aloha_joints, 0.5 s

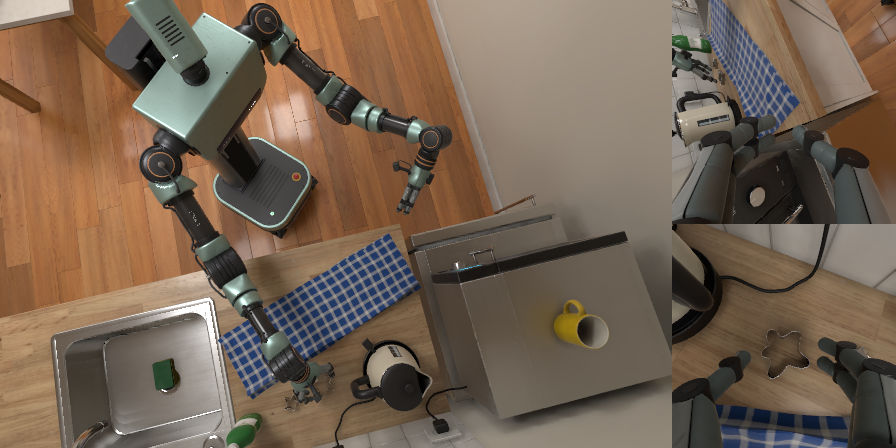R joints 60 27 45 12 -75 88, 742 -542 60, 50 -20 -84, -31 -95 4, 73, tips 0 -46 146, 12 45 146, -12 45 146. L joints 57 -1 60 47 -101 -64, 682 55 116, 12 -73 -68, -10 67 -74, 18, tips 0 18 146, 12 -17 147, -12 -17 147. Torso joints 670. Camera 627 -266 1225, -9 14 -99, 85 52 0
[0.999, -0.024, 1.040, 0.816, -1.761, -1.120, 0.14, 0.000, 0.018, 0.146, 0.012, -0.017, 0.147, -0.012, -0.017, 0.147, 1.050, 0.472, 0.784, 0.217, -1.305, 1.531, 0.58, 0.000, -0.046, 0.146, 0.012, 0.045, 0.146, -0.012, 0.045, 0.146, 0.670]

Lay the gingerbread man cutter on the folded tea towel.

[0.998, -0.024, 1.042, 0.816, -1.762, -1.120, 0.14, 0.000, 0.018, 0.146, 0.012, -0.017, 0.146, -0.012, -0.017, 0.147, 1.168, 0.439, 0.466, 0.162, -1.085, 1.506, 0.58, 0.000, -0.046, 0.146, 0.012, 0.045, 0.147, -0.012, 0.045, 0.147, 0.670]
